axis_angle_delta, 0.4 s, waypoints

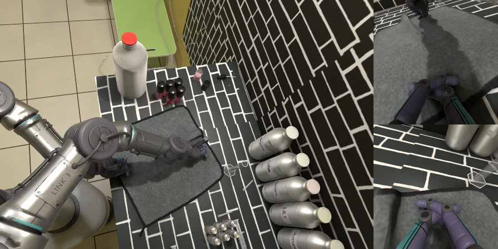R 454 -391 811, 52 -53 -67, -54 -81 21, 0, tips 0 23 78, 8 -19 84, -8 -17 83. L 281 -223 810, 54 -61 -59, -83 -50 -24, 0, tips 0 -24 73, 8 21 81, -8 9 83. Camera 192 -315 1545, 38 3 -92, 51 -84 19

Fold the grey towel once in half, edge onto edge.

right position: 0.0 0.0 -0.1; thumb: 0.0 0.5 -0.4; index: 0.0 -0.7 -0.7; middle: 0.0 -0.6 -0.3
left position: 0.0 0.0 0.0; rotation: -0.33 0.85 0.40 0.1; thumb: 0.0 -0.2 0.4; index: 0.0 0.5 -0.3; middle: 0.0 0.7 -0.1
